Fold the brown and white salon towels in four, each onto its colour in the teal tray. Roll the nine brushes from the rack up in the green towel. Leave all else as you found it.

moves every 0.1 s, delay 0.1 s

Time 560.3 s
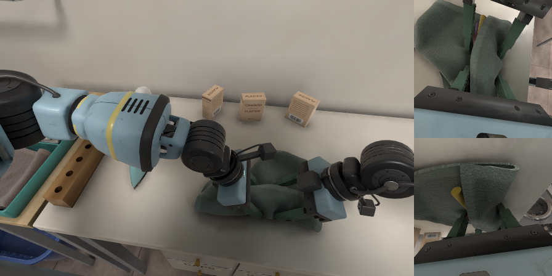C549 R541615301445583512484503401061e629538254 L530615301555583491484500401054e424553311 E509549

R500501498499500501500
R500501498499500501500
R500500499499500500495
R499500499499500500500
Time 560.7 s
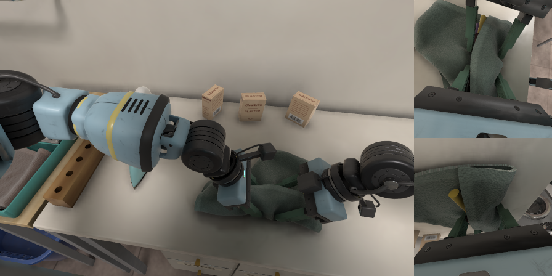C549 R541615300444582511484502401056e629539254 L530615301555583491484500401054e424553312 E509549

R499500499499500500500
hold
hold
R500500500499500500500 L500500500498500500497
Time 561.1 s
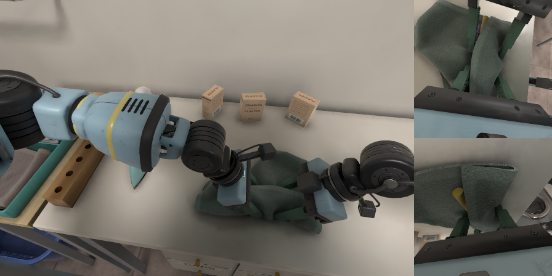C549 R541615300444583510484501401056e629538254 L530615301555583491484500401054e424553311 E509549

R500500500498500500496
R500500501498500501500 L500500501498500500500
R500500501498500501500 L500500501497500500500
R501500501497500500500 L500500501497500500500
